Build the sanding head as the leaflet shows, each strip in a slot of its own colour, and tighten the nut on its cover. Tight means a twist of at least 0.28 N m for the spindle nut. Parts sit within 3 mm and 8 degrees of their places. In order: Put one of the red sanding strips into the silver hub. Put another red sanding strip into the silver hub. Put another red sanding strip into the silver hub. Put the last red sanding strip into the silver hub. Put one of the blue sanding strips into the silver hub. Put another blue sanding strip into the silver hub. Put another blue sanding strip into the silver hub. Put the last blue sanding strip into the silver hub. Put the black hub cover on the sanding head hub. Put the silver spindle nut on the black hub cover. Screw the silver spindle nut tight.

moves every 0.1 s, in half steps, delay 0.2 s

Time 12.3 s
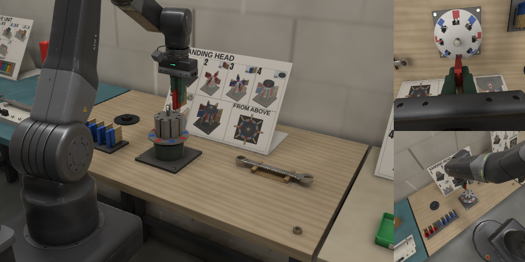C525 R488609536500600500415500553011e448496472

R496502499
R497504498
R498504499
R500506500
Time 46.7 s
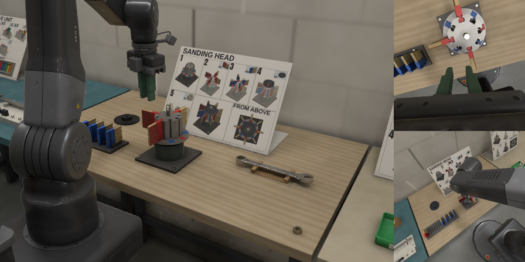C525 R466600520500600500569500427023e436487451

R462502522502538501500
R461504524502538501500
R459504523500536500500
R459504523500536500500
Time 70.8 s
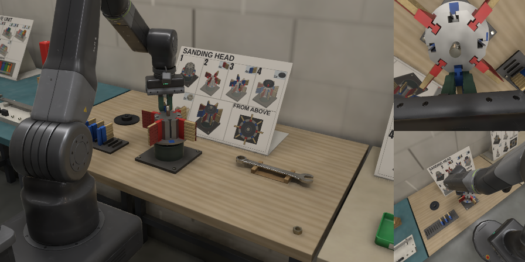C525 R478624539500600500403500477011e446500480

R498504499
R500504497
R500504497
R500502497
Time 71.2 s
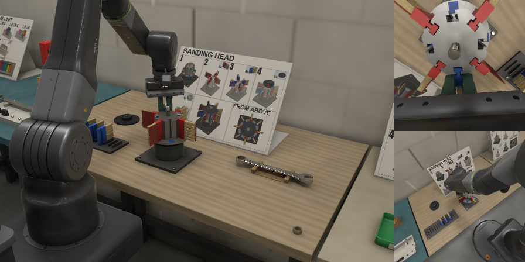C525 R478625539500600500403500477011e446501481

R500502497
R500504497
hold
R500498497
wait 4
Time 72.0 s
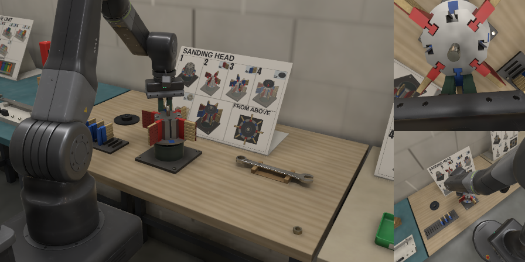C525 R478626538500600500403500477011e446501481

hold
R500498500500500500515
R500498500500500500512
hold
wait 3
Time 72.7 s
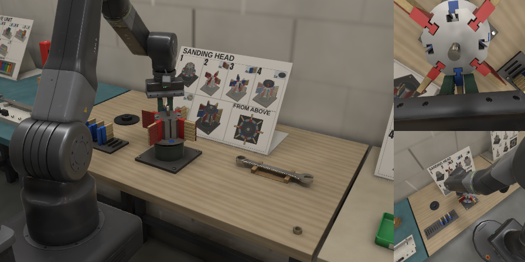C525 R478626539500600500403500477023e446501482

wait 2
R500478497
R498454499
R498428499
R497412498
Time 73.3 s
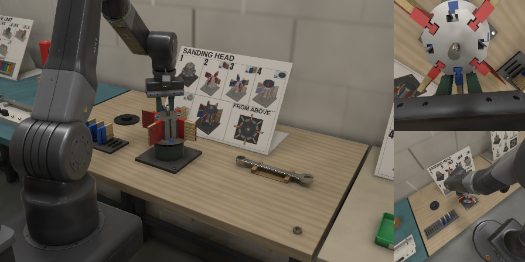C525 R478624539500600500403500477023e446500480

R486410500500506500500
R470422501500514500500
R448458505500522500500
R428494508500530500500
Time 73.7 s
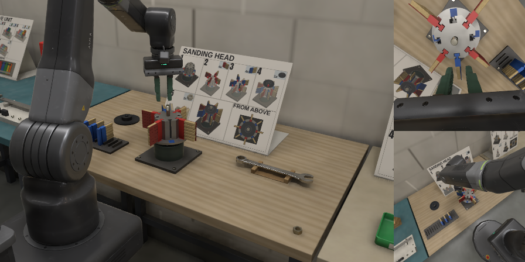C525 R476606539500600500402500479023e443495470

R420510509500536500500
R418514508500536500500
R419522506500536500500
R420534505499536502500
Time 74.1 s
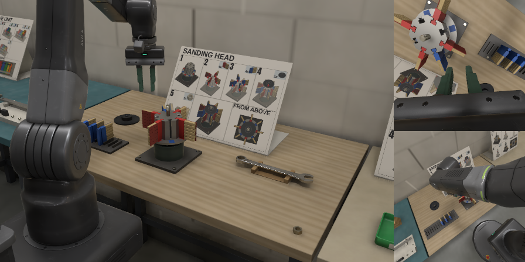C525 R462602541501600500400501501023e437493467

R422546506500534503500
R424554507502534501500
R424558507502536501500
R427560507502534501500
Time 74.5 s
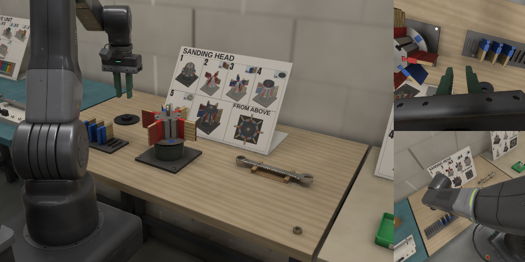C525 R444610543500600500404500528023e430494471

R445572505500524500500
R467584501500514500500
R487584498500508503500
R497574498
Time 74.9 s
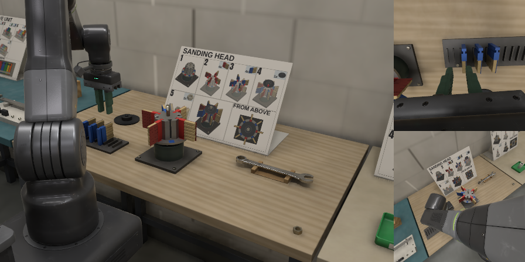C525 R429624545501600500413501550023e422500480

R501558498
R501542498
R502520497
hold
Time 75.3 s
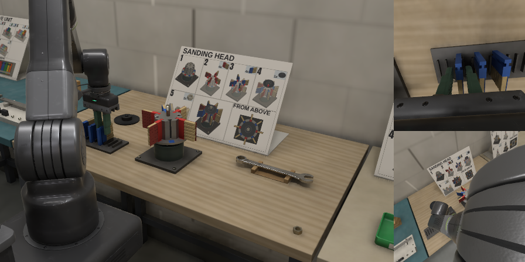C525 R427641545500600500415500553023e420508491

hold
R500498497
R500498497501500498477
hold
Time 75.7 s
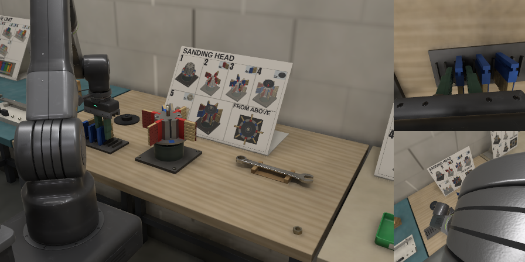C525 R427644545500600500415500553023e420509493

R501498498
hold
hold
hold
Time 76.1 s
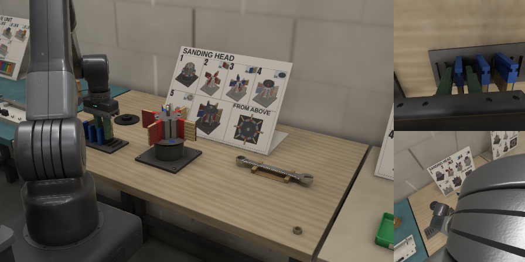C525 R427644545500600500415500553021e419509493

hold
hold
R501478496
R501454496
R501426496
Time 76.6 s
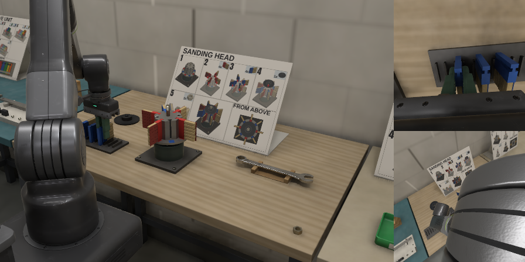C525 R427644545501600500415500553011e419509493

R501408498499498502500
R503402495499494502500
R507410493500488500500
R514436490500476500500
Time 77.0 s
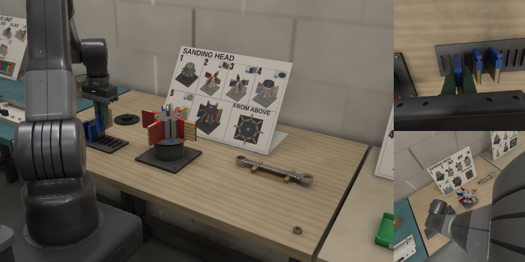C525 R427629545500600500415500552011e421502483

R520464490498468499500
R523478489498466499500
R524480487500464500500
R523478485500464500500
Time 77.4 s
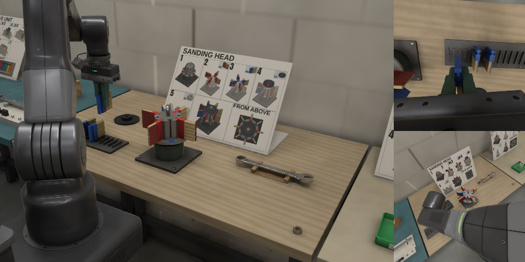C525 R430615543500600500407500537011e424496474

R522478486500464500500
R522478486500464500500
R522480486500464500500
R522480486500466500500
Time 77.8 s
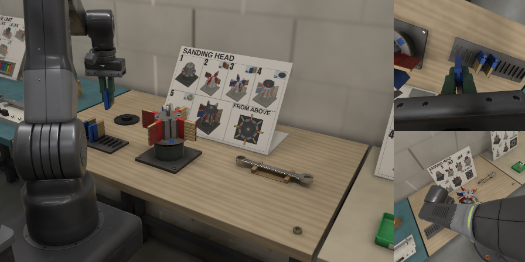C525 R435610541500600500401500510011e426493469

R522480486500466500500
R522480486501464498500
R524478487501464498500
R524478487500464500500
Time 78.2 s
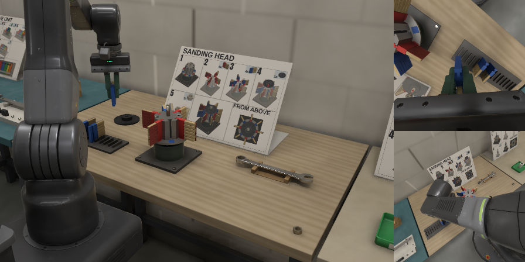C525 R439606538500600500401500483011e429492465

R522480486500464500500
R522482486500464500500
R522482486500466500500
R522488486500466500500
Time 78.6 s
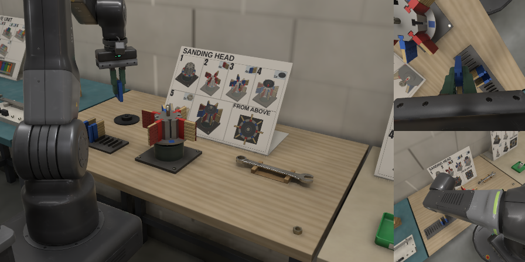C525 R444602536500600500410500456011e430490461

R522492486498464499500
R522496486498464499500
R522498486500464500500
R522500486500464500500
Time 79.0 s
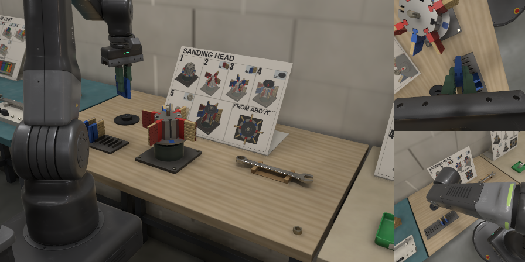C525 R449599533500600500425500433011e432489458

R522500486500464500500
R521498488501466498500
R521498488501466498500
R522498486500464500500
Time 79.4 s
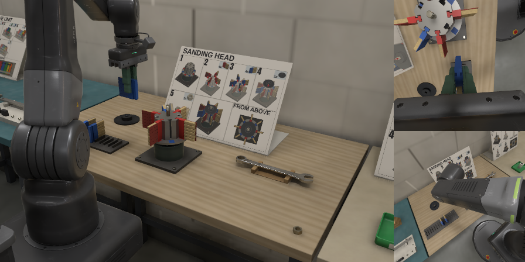C525 R454599530500600500447500415011e433489456

R524498487500464500500
R522498486500464500500
R520500485500464500500
R522500486500466500500
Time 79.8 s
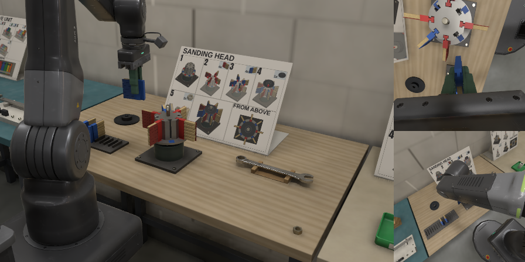C525 R459599528500600500472500404011e435488455

R522500486500466500500
R522500486500464500500
R521502488500464500500
R517520490500470500500
